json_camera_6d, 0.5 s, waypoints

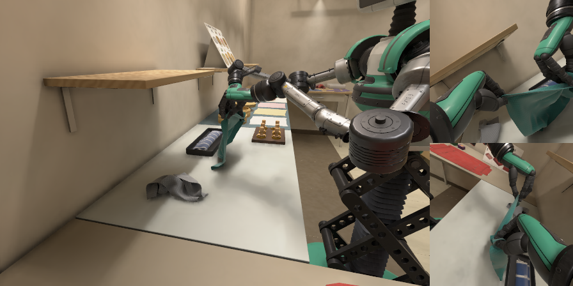R 108 -117 1001, 20 95 25, -35 31 -88, 0, tips 14 41 124, 23 52 126, 3 50 126, -13 47 122, -27 49 110. L 44 -105 849, -39 69 61, 80 58 -16, 0, tips 15 -38 125, 20 -49 125, 4 -48 125, -13 -47 122, -28 -48 109. Base. Camera 406, 0 -94 -33
{"right": {"position": [0.108, -0.117, 1.001], "rotation": [0.913, -0.093, -0.397, -0.353, 0.308, -0.884], "gripper": 0.000, "thumb": [0.014, 0.041, 0.124], "index": [0.023, 0.052, 0.126], "middle": [0.003, 0.050, 0.126], "ring": [-0.013, 0.047, 0.122], "little": [-0.027, 0.049, 0.110]}, "left": {"position": [0.044, -0.105, 0.849], "rotation": [0.464, -0.426, 0.777, 0.796, 0.585, -0.156], "gripper": 0.000, "thumb": [0.015, -0.038, 0.125], "index": [0.020, -0.049, 0.125], "middle": [0.004, -0.048, 0.125], "ring": [-0.013, -0.047, 0.122], "little": [-0.028, -0.048, 0.109]}, "base": [0.000, 0.000, 0.000]}

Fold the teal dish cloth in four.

{"right": {"position": [0.140, -0.083, 1.002], "rotation": [0.921, -0.077, -0.383, -0.342, 0.313, -0.886], "gripper": 0.000, "thumb": [0.017, 0.061, 0.116], "index": [0.020, 0.038, 0.121], "middle": [0.005, 0.045, 0.122], "ring": [-0.013, 0.047, 0.121], "little": [-0.027, 0.049, 0.110]}, "left": {"position": [0.078, -0.069, 0.849], "rotation": [0.453, -0.437, 0.777, 0.832, 0.521, -0.193], "gripper": 0.000, "thumb": [0.018, -0.066, 0.115], "index": [0.019, -0.035, 0.120], "middle": [0.005, -0.041, 0.122], "ring": [-0.013, -0.048, 0.122], "little": [-0.028, -0.048, 0.109]}, "base": [0.000, 0.000, 0.000]}
